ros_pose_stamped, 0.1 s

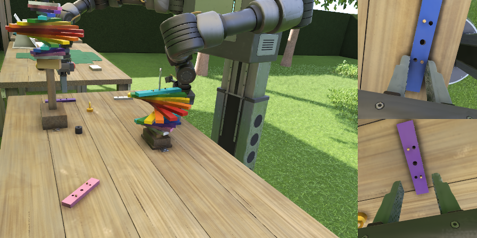R 499 -506 61, 0 0 -100, -26 -97 0, 42. L 220 -73 17, -7 -25 -97, -96 28 0, 23. Base. Camera 952 721 427, -64 -68 -36, -74 66 9
right_pose: {position: {x: 0.4991, y: -0.5056, z: 0.0614}, orientation: {x: 0.991, y: -0.131, z: 0.000, w: 0.001}}
right_gripper: {position: 0.0420}
left_pose: {position: {x: 0.2198, y: -0.0727, z: 0.0175}, orientation: {x: 0.593, y: -0.795, z: 0.077, w: 0.104}}
left_gripper: {position: 0.0234}
base: {forward: 0.0000, left: 0.0000, turn_left: 0.000}

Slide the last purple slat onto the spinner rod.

right_pose: {position: {x: 0.4990, y: -0.5056, z: 0.0615}, orientation: {x: 0.991, y: -0.131, z: 0.000, w: 0.001}}
left_pose: {position: {x: 0.2199, y: -0.0729, z: 0.0213}, orientation: {x: 0.593, y: -0.795, z: 0.077, w: 0.105}}
left_gripper: {position: 0.0001}
